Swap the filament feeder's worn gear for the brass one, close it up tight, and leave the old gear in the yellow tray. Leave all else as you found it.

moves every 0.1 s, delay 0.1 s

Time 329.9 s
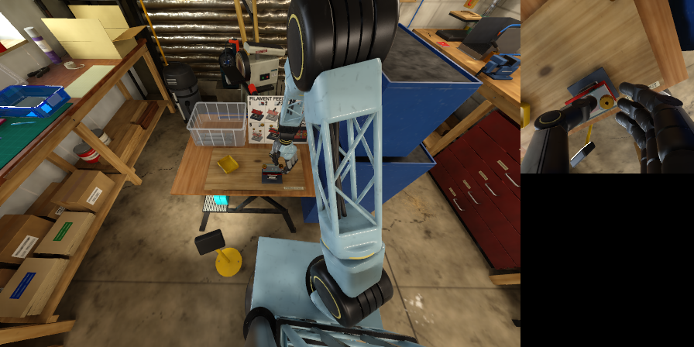C555 R532684395500600500581500441033t500471676i530527678m500527678r470527678e530522325

Rt500506500i500495500m500495500r500495500
Rt500501500i500495500m500495500r500495500
Rt500502499i500501500m500499500r500499500
Rt500505498i500500499m500499499r500500499
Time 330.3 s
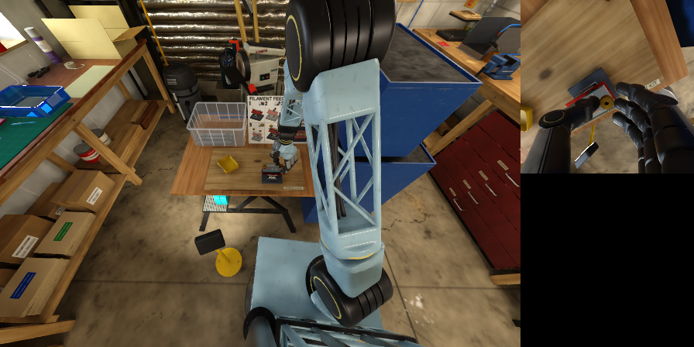C555 R532684395500600500580500441023t500475676i530522678m500522678r470521678e529522325

Rt500509497i500498499m500497499r500498499
Rt500513495i500495498m500495498r500495498
hold
R501500499500491500500t500512496i500496499m500494498
R501500499500470500500i500498500r500498500
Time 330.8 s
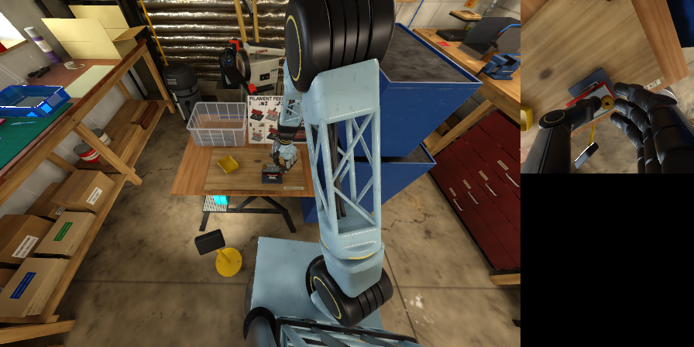C555 R531684395500600500581500442020t500478675i530518676m500521678r470517676e529522325

R502500499500454500500m500493498
R502499499500448500500
R502499499500447500500
R502500499500447501500
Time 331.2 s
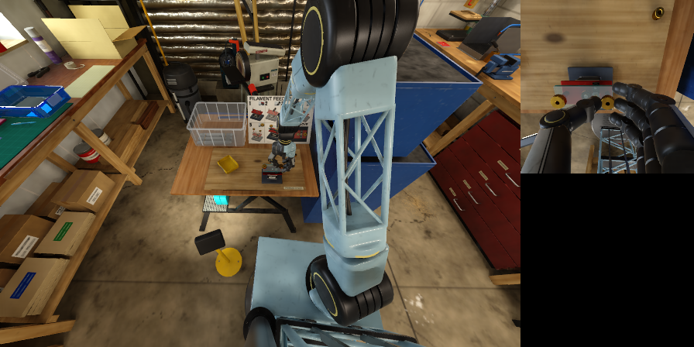C555 R531684395500600500600500494020t500479675i530517676m500521678r470516676e535521326

R502500499500448501500t500511496i500499500m500492498r500499500
R502499500500448500500
R502500500500447500500
R502500500500447501500
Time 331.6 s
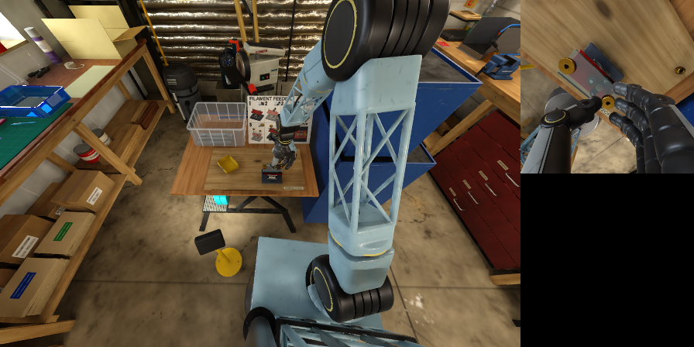C555 R531684395501600500569500573019t500479675i530516676m500522678r470515676e544521328

R502500501500447501500t500510497m500491497e528502506
R501500501500447500500
R501500501500448500500t500509497
R501500502500448501500
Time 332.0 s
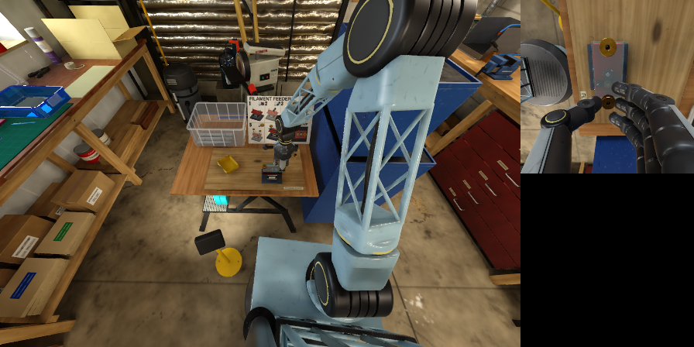C555 R532684394501600500497500600019t500480675i530516676m500522678r470515676e554521330

R501500502500447501500t500507497i500501500r500501500
R500500502500447500500t500507498m500492498
R500501501500447500500i500501501
R500501501500448500500
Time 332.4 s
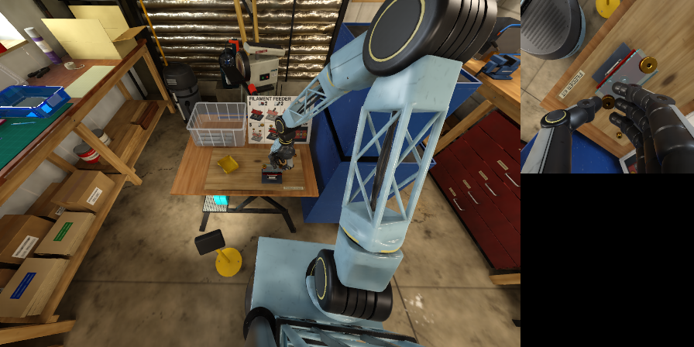C555 R532684395500600500428500569019t500479675i530516676m500522678r470515676e564523332

R500500501500448500500e529509507
R499501500500447500500
R499501500499448501500t500506498
R499501500499449500500i500501500m500493498r500501501
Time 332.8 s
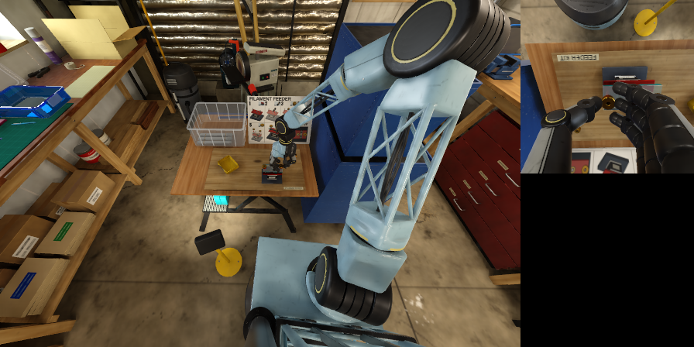C555 R532684395500600500400500499019t500480676i530517677m500522678r470515676e575526334

R499501500500450500500t500505499
R499500499500450501500r500502501
R500499499500450501500t500504499i500501500
R500499500500451500500m500495498
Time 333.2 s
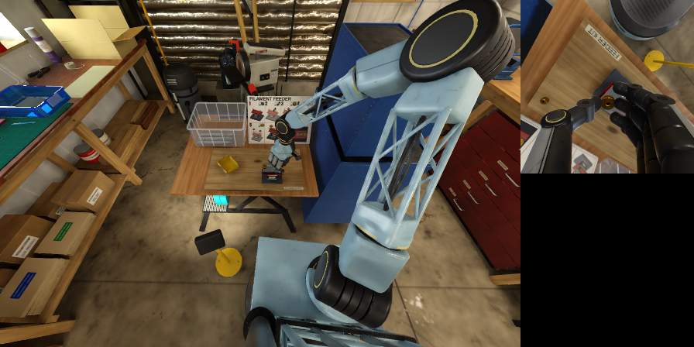C555 R532684395500600500427500431020t500479676i530518677m500522678r470517677e586531337

R500498500500452500500t500504499i500501500m500495499
R500497500500453500500r500501500
R501496499500454500500e527516503
R500495499500469500500m500493498
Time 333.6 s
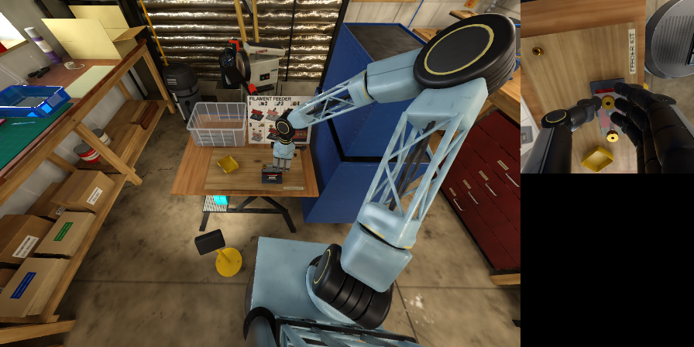C555 R532683395500600500491500400020t500479676i530519677m500522679r470518677e597536339

R500493501500487500500m500494498
R499492501t500503499
R500492500
R501493499
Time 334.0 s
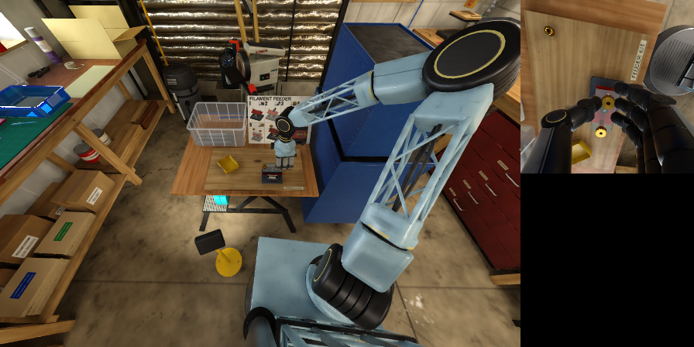C555 R532680395500600500511500401020t500479676i530519677m500522679r470518677e602539338

R500494499
R500496500
hold
hold
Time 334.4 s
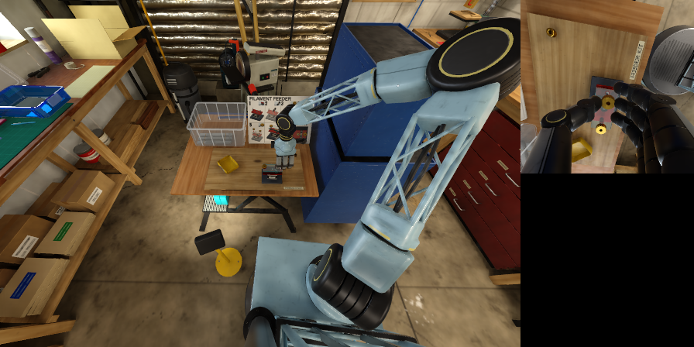C555 R532678395500600500511500401020t500479676i530519677m500522679r470518677e602537337

hold
R499495501500513500500
R499490504500527500500
R499492511500537500500
R499499518500543500500
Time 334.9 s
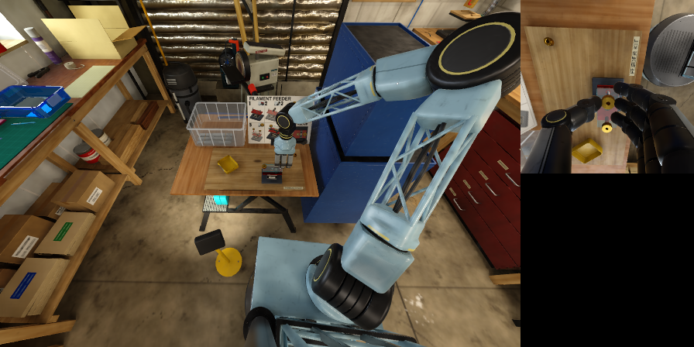C555 R532676396500600500491500400020t500479676i530519677m500522679r470518677e599535335

R499507524500545500500
R499511527500545500500
R500513529500545500500
R500513529500545500500e480509517
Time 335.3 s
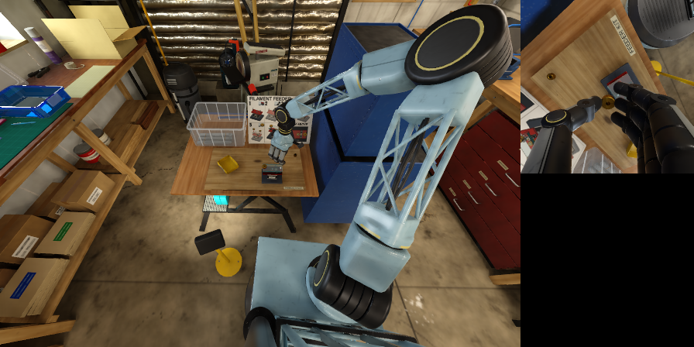C555 R531677404500600499439500421020t500479676i530519677m500522679r470518677e590534339

R499512529501545500500e479509516
R500511529501545499500e477508515
R500511527501545499500e477509514
R499512526501545500500e477509514
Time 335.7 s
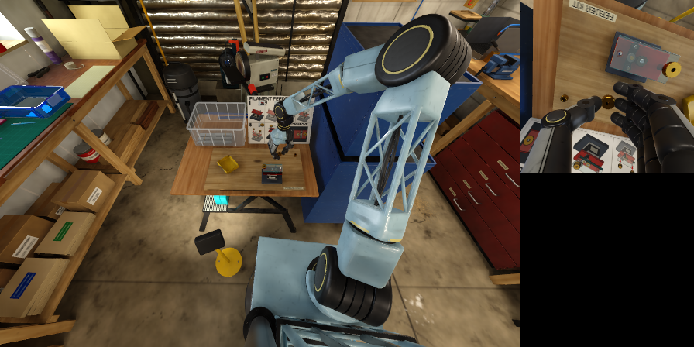C555 R531683416500600499403499477020t500479676i530519677m500522679r470518677e580538346

R500513525501545500500e476509513
R500514522500545500500e476510513
R499518518500545500500e476511513
R500520515501545499500e476511512
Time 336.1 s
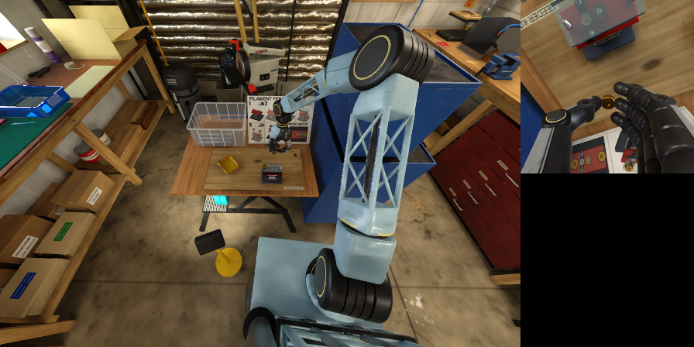C555 R531689428500600499414500551020t500479676i530519677m500522679r470518677e571543352

R500523511501545499500
R500525508501543499500
R500525504501534500500
R500523501501522500500
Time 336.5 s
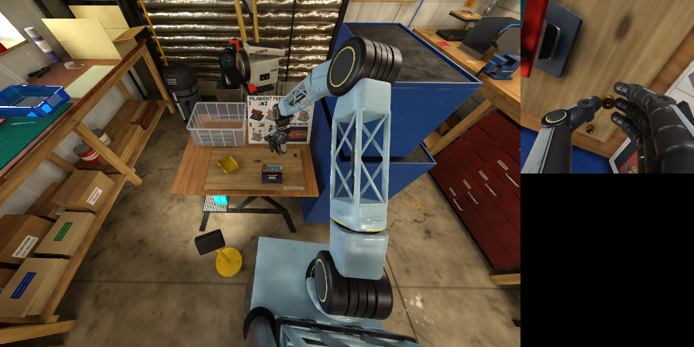C555 R531697433500600499457501590020t500479676i530519677m500522679r470518677e560548358

R501516500501511500500
R501510499
R501506499500500500500
R501504500t500502499m500495498
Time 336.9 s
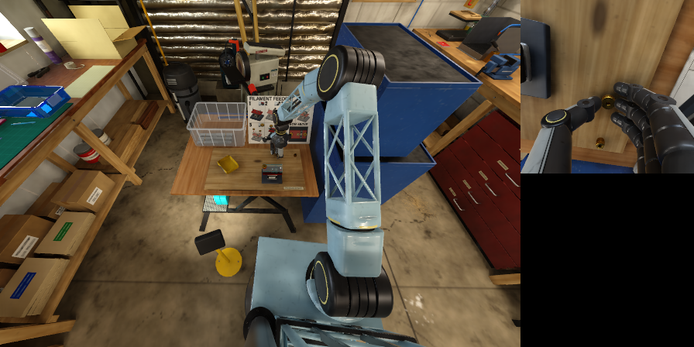C555 R531706434500600500485500599020t500479676i530519677m500522679r470518677e557552360

Rt500501500m500498500
Rt500499500m500501500
Ri500501500r500501500
Rt500499500i500502500m500501500r500502500
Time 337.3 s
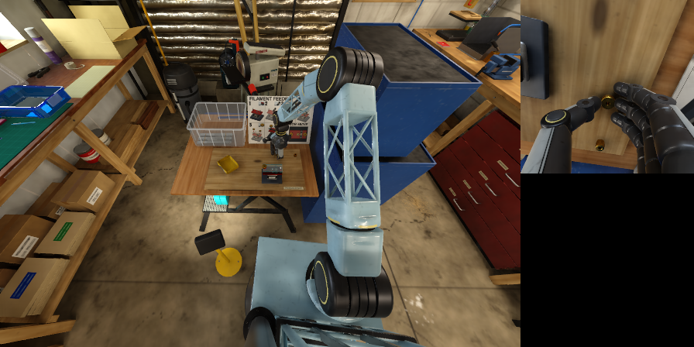C555 R531707434500600500485500599022t500478676i530519677m500523679r470519677e557553361

Rt500499500m500502500
Rt500496500i500504500m500504500r500504500
Rt500491500i500507501m500508500r500507501
Rt500489500i500507501m500508500r500507501
Rt500490499m500507499r500506500
Rr500503500
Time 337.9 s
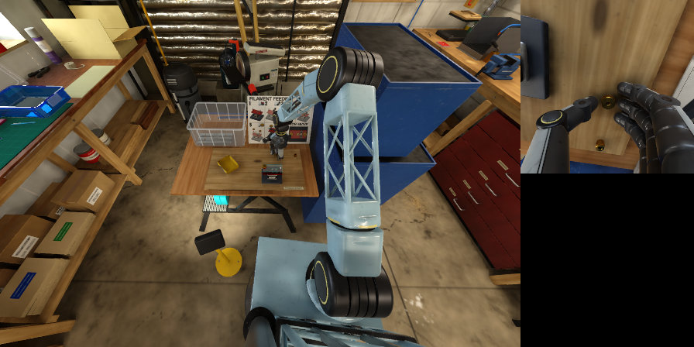C555 R531707434500600500485500599035t500471676i530526678m500529678r470525678e557553361

Rt500500499m500501500
Rt500503500i500501500m500497500r500501500
Rm500496500
Rm500496500
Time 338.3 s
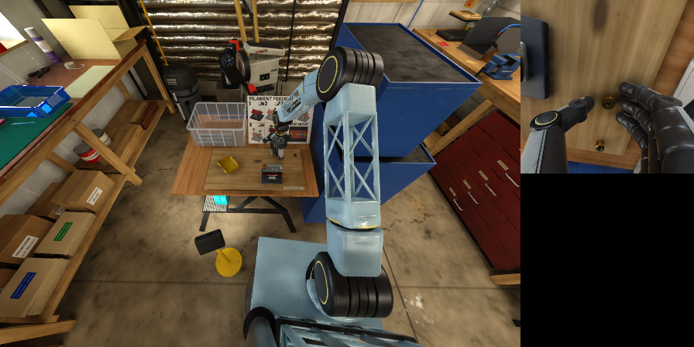C555 R531708434500600500485500599043t500466675i530528678m500533678r470528678e557553361

hold
hold
R499493500
R499485500500503500500
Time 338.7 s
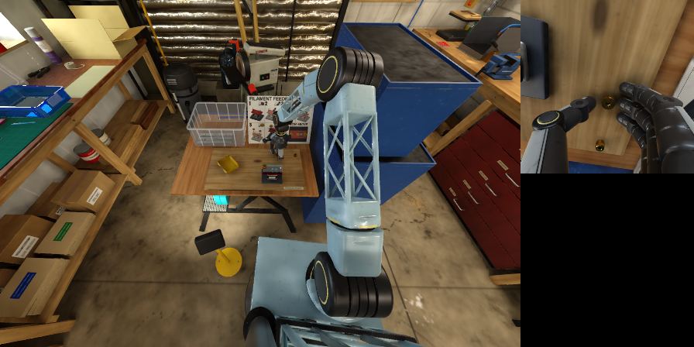C555 R531707434500600500485500599036t500469675i530528678m500528678r470528678e557553361

R498477498500514500500
R497475495500527500500
R494475490500537500500
R491478484500541500500
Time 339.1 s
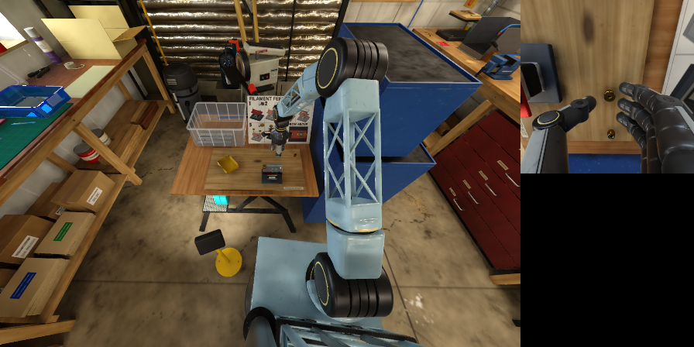C555 R530698433500600500512500599036t500469675i530528678m500528678r470529678e554547356

R488481479500542500500
R487482476499542500500
R487483476499543500500
R487483476500543499500
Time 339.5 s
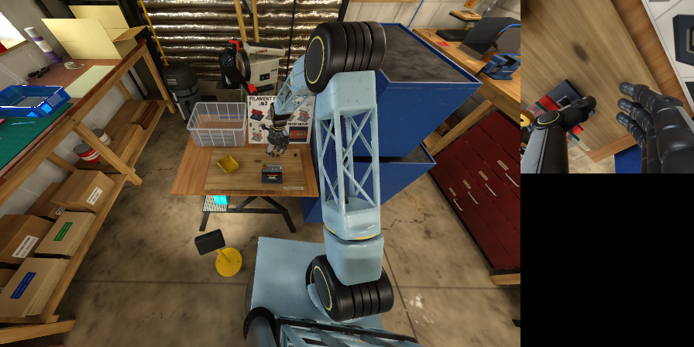C555 R525690423499600500569500572036t500469675i530528678m500528678r470529678e543537347

R486483476500542499500
R486483475499542500500
R486484476499542500500e480485475
R486484476499542500500
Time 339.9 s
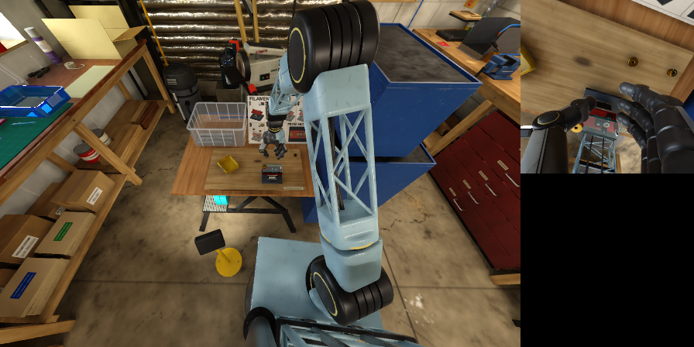C555 R519682413499600500599500517036t500469675i530528678m500528678r470529678e532529336

R485483475499542500500
R486483475499543499500
R487485476500543499500
R488487478500542500500
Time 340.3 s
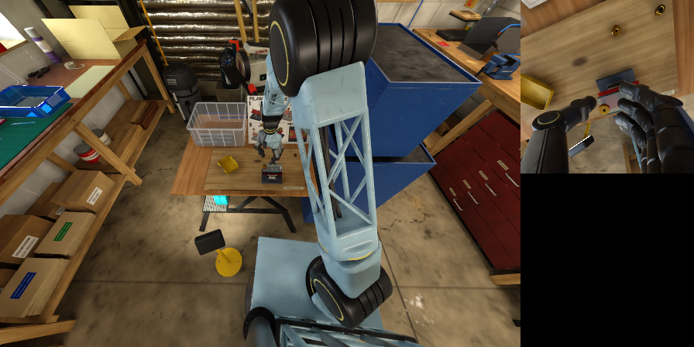C555 R513675403500600500589500454036t500469675i530528678m500528678r470529678e523523324

R491495482499540500500
R493502487499536499500
R496507493499526499500
R499506497500516500500
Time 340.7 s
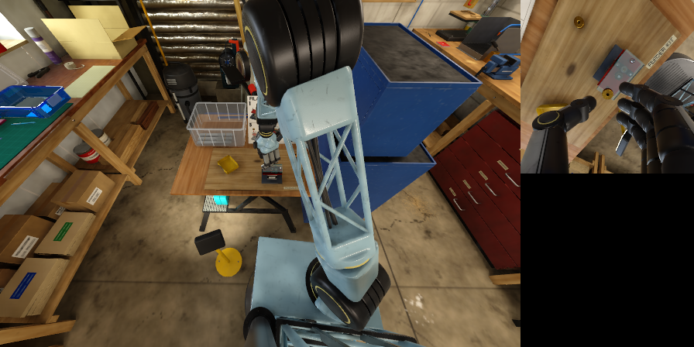C555 R509674395500600500551500414036t500469675i530528678m500528678r470529678e515521315

R501504499500508500500
hold
hold
hold
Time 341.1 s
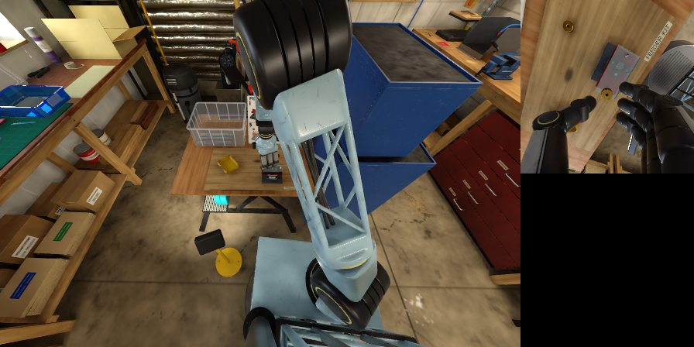C555 R509675395500600500541500409036t500469675i530528678m500528678r470529678e513522315

R500504500
R499509500
R500512500
R500512500
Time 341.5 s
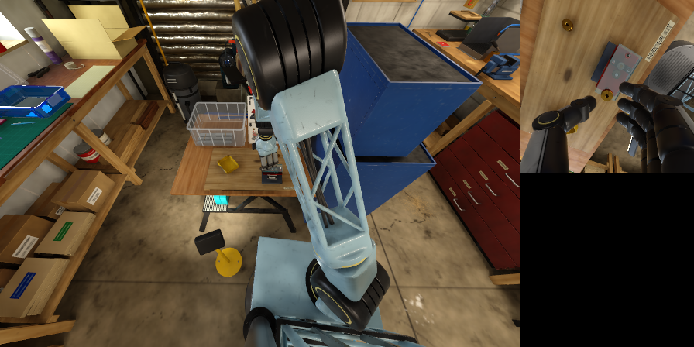C555 R509678395500600500542500409036t500469675i530528678m500528678r470529678e512523316

R500510500
R500509500
R500508500
R500506499
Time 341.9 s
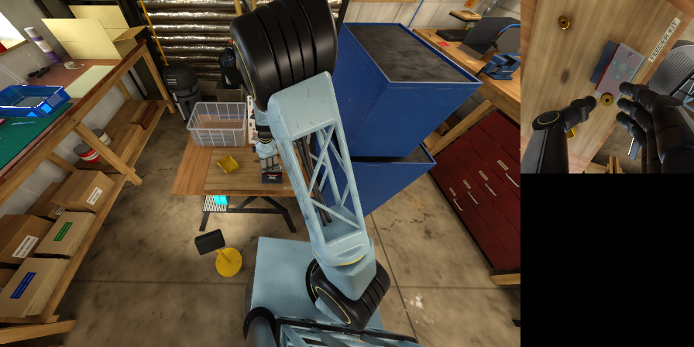C555 R509682395500600500541500409036t500469675i530528678m500528678r470529678e511525319

R500504499
Rt500501500i500498500m500499500r500499500
R500501500t500504500i500495500m500495500r500495500
Rt500508500m500496500
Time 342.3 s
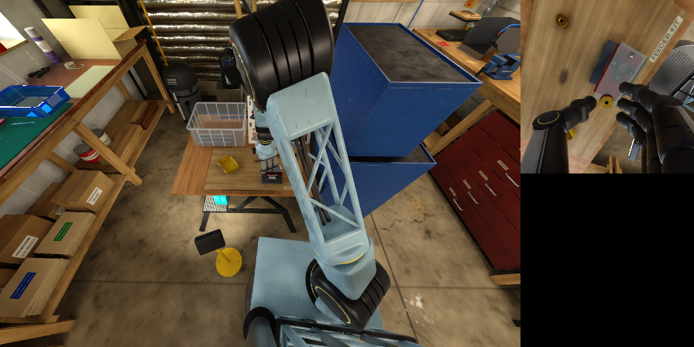C555 R509684395500600500541500409036t500469675i530528678m500528678r470528678e510526320

Rt500504500i500495500m500496500r500495500
Rt500504500i500495500m500496500r500495500
Rt500504500i500496500m500496500r500495500
Ri500497500m500496500
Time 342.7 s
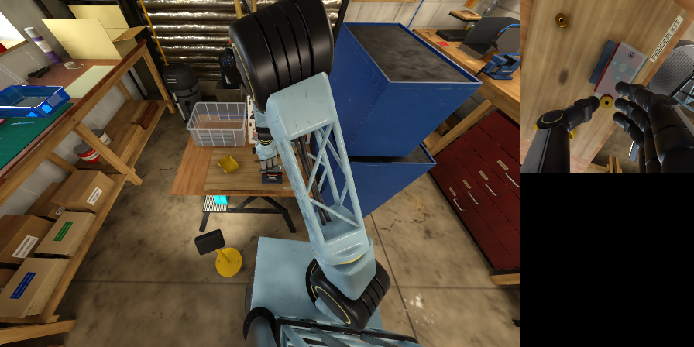C555 R509684395500600500541500409024t500475675i530521678m500522678r470522678e510526320

Rt500501500i500500499m500501500r500500499
Rt500506498i500498499m500498499r500499499
Rt500511495i500495498m500495498r500496498
R500500500500496500500t500513495i500494498m500494498r500495498
R501500499500479500500t500513496i500494499m500492498r500494499
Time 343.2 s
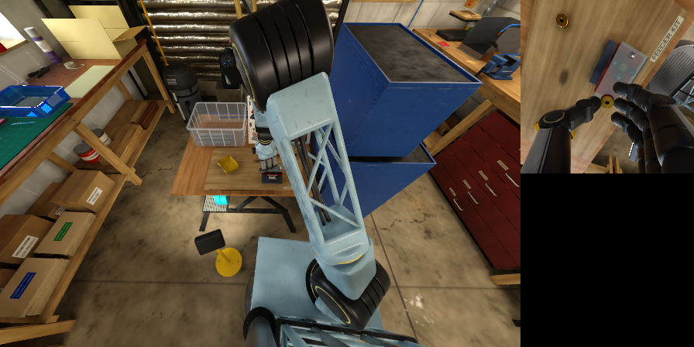C555 R509684395500600500542500409020t500478675i530517676m500521678r470518676e511526320

R501500499500460500500
R501500499500449500500m500491498
R502500499499447500500i500498500r500498500
R502501499499447500500t500508497i500499500m500490497r500499500
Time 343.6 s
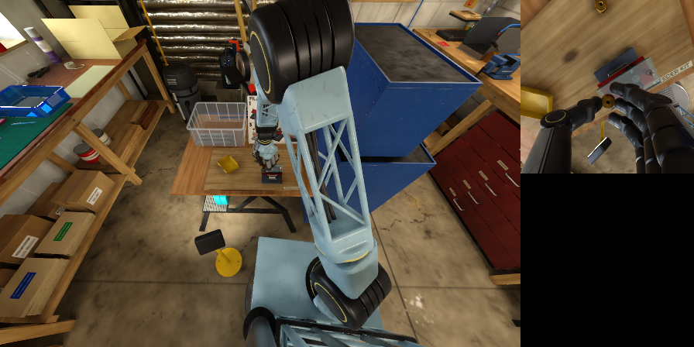C555 R508684395500600500585500448019t500480675i530512676m500522678r470513676e517525322

R502501499500448500500t500506498i500501501m500492498r500501501
R502501499500448501500t500504499i500503501m500493498r500502501e528497509
R502501500500448501500t500503499m500494499r500503501
R502501500500447500500t500502500i500503501m500495499r500503501
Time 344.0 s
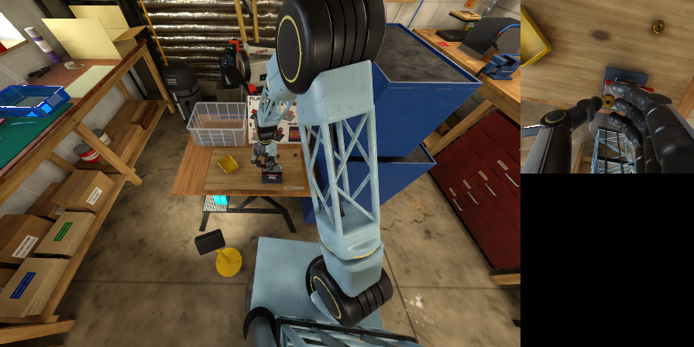C555 R509684395500600500597500522019t500479675i530513677m500522678r470513677e527523326

R501501500500447500500
R501501500499448500500t500503499
R502501500499448500500t500502499i500501500r500501500
R501501500500447500500i500501500r500501500
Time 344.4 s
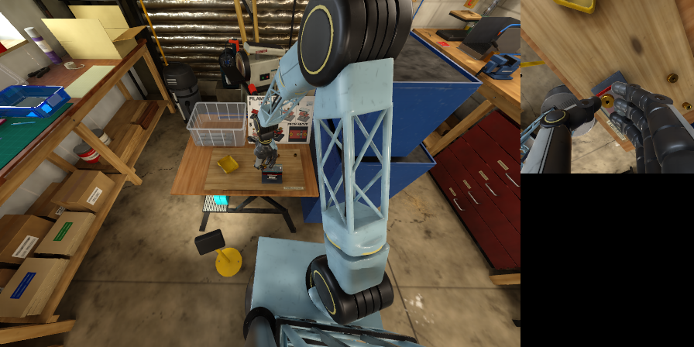C555 R509684395500600500554500584020t500478676i530515677m500522679r470516677e536523329

R501501500500447501500r500501500
R501501500500448501500t500503499m500495498
R501501500500448500500t500505499i500499500m500494498r500499500e526505510
R500501500500448500500t500506499m500493498
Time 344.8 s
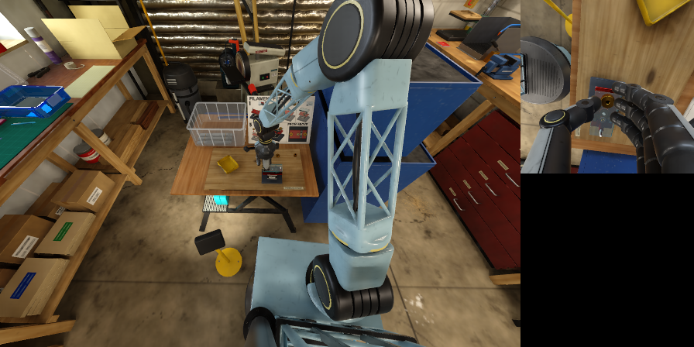C555 R509684395500600500479500598020t500478675i530516677m500522678r470517677e545524332

R501501501499448500500i500498500
R500501501499448500500t500505499
R500501500500448501500t500503499i500500499m500494498
R500501500500448501500t500501499i500502500m500495498r500501500
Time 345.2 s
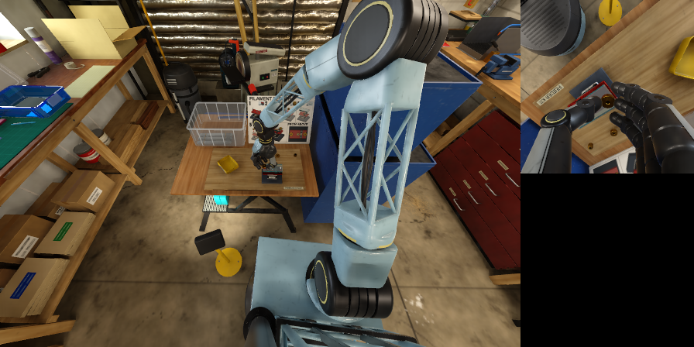C555 R509683395501600500417501555020t500479676i530514677m500522678r470516677e556526336

R500502500500448500500m500496499
R500502500500449500500t500499500i500502501r500502500
R500501500500450500500t500502499m500495498r500501500
R500501500500450500500t500506498i500498499m500493498r500498499e528513511
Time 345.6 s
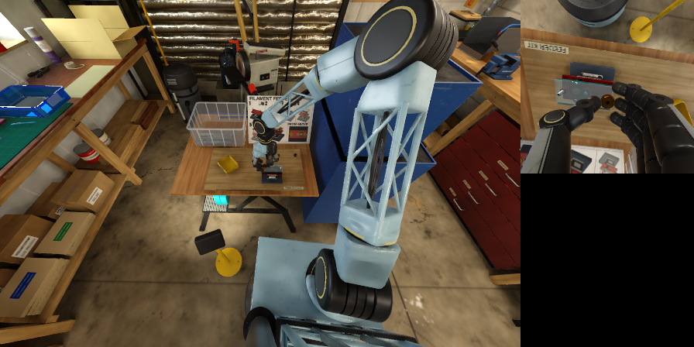C555 R509684395500600500402500482021t500478675i530516677m500522678r470517677e565530340

R500500500500451500500t500508498i500497499m500492498r500497499
R501500500499451501500t500509497i500497499r500497499
R500501500499451500500
R500501500500452500500t500507498
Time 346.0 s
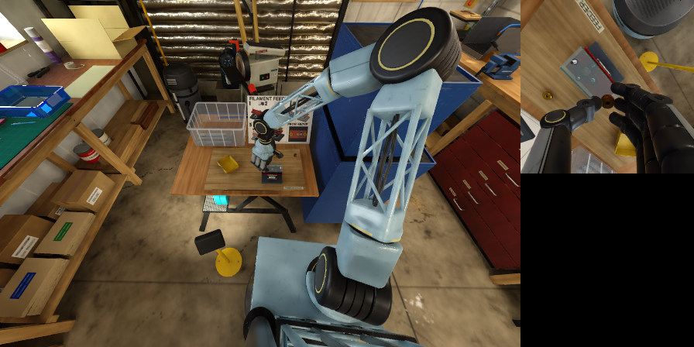C555 R509684395500600500439500421019t500479675i530514677m500521678r470515676e577535345

R500500499500453500500t500505499m500493498
R500501499500453501500t500504499i500501500m500494498r500501500
R500501499500454500500t500503499i500502501r500502501
R500501499500469500500t500502500m500495499
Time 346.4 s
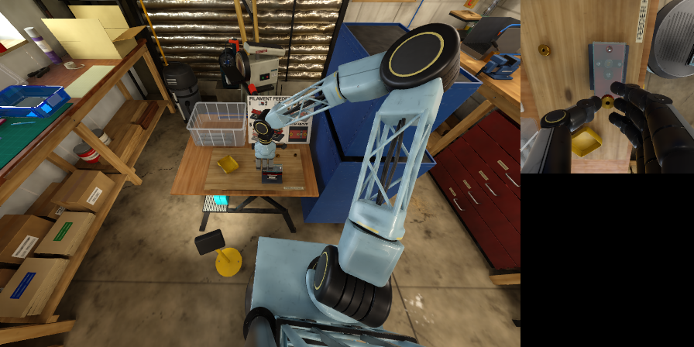C555 R509684395500600500506500400019t500479676i530514677m500521678r470515676e586542348

R500501499500487500500
Rt500502500m500496499
Rt500502499i500501500r500501500
Rt500502499m500497499
Rt500501500m500499500
Rt500500501i500499500m500501500r500499500
